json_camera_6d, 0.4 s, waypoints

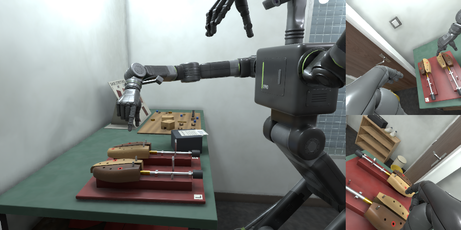R -142 39 824, 1 100 9, -7 9 -99, 71, tips 15 -12 123, 15 105 124, 6 43 75, -10 40 66, -22 39 60. L 150 -217 594, 0 98 22, 97 -6 25, 96, tips 15 12 123, 21 -106 124, 4 -106 125, -13 -107 122, -28 -104 102. Base. Camera 361, 0 -98 -22
{"right": {"position": [-0.142, 0.039, 0.824], "rotation": [0.998, -0.005, -0.068, -0.068, 0.089, -0.994], "gripper": 0.071, "thumb": [0.015, -0.012, 0.123], "index": [0.015, 0.105, 0.124], "middle": [0.006, 0.043, 0.075], "ring": [-0.010, 0.040, 0.066], "little": [-0.022, 0.039, 0.060]}, "left": {"position": [0.150, -0.217, 0.594], "rotation": [-0.259, -0.215, 0.942, 0.966, -0.056, 0.253], "gripper": 0.096, "thumb": [0.015, 0.012, 0.123], "index": [0.021, -0.106, 0.124], "middle": [0.004, -0.106, 0.125], "ring": [-0.013, -0.107, 0.122], "little": [-0.028, -0.104, 0.102]}, "base": [0.000, 0.000, 0.000]}

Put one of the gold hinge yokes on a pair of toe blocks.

{"right": {"position": [-0.123, 0.025, 0.896], "rotation": [0.979, 0.027, -0.201, -0.203, 0.097, -0.974], "gripper": 0.048, "thumb": [0.015, 0.003, 0.125], "index": [0.015, 0.087, 0.121], "middle": [0.006, 0.044, 0.075], "ring": [-0.010, 0.040, 0.065], "little": [-0.022, 0.039, 0.060]}, "left": {"position": [0.150, -0.217, 0.595], "rotation": [-0.259, -0.214, 0.942, 0.966, -0.056, 0.253], "gripper": 0.096, "thumb": [0.015, 0.012, 0.123], "index": [0.021, -0.106, 0.124], "middle": [0.004, -0.106, 0.125], "ring": [-0.013, -0.107, 0.122], "little": [-0.028, -0.104, 0.102]}, "base": [0.000, 0.000, 0.000]}
